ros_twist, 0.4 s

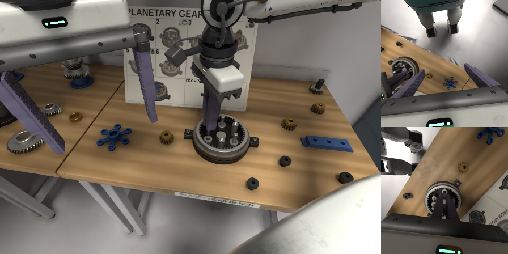R 412 -227 938, 0 0 -100, 99 -10 0, 9. L 373 -11 1062, 0 0 -100, 0 100 0, 128. Base. Head -27 46. Camera 142 -36 1265, 62 -31 -72, -45 -89 0

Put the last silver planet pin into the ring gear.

right_twist: {linear: {x: 0.000, y: 0.000, z: -0.050}, angular: {x: 0.00, y: 0.00, z: 0.00}}
right_gripper: {position: 0.000}
left_twist: {linear: {x: 0.000, y: 0.000, z: 0.000}, angular: {x: 0.00, y: 0.00, z: 0.00}}
left_gripper: {position: 0.128}
cmd_vel: {linear: {x: 0.000, y: 0.000}, angular: {z: 0.000}}
head: {pan: 0.00, tilt: 0.00}
